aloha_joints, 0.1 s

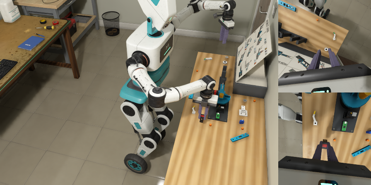R joints 96 46 -98 102 -86 86 -42, 464 -213 921, 0 0 -100, 99 13 0, 19. L joints 117 75 -96 101 -79 109 -111, 401 420 1063, -1 0 -100, -66 75 0, 33. Torso joints 355. Base. Camera 672 -1340 2110, -36 65 -67, 89 45 -4
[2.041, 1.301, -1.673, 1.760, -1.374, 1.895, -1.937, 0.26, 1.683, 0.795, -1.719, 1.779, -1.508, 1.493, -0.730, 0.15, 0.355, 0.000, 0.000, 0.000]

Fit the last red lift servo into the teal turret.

[2.040, 1.301, -1.674, 1.760, -1.375, 1.894, -1.938, 0.26, 1.685, 0.758, -1.713, 1.723, -1.498, 1.501, -0.671, 0.00, 0.356, 0.000, 0.000, 0.000]
